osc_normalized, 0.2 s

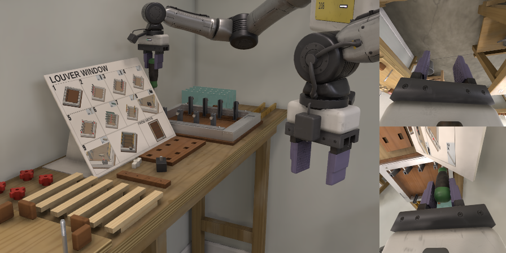R 499 -499 237, 3 2 -100, 84 -54 1, 29. L 266 401 200, 0 1 -100, -58 82 0, 52. Base. Camera 527 1003 453, -10 -95 -28, -99 10 0

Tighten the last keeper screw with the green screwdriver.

[-0.001, 0.000, 0.007, -0.001, -0.007, 0.230, 0.59, 0.000, 0.000, 0.000, 0.000, 0.000, 0.000, -0.10, 0.000, 0.000, 0.000]
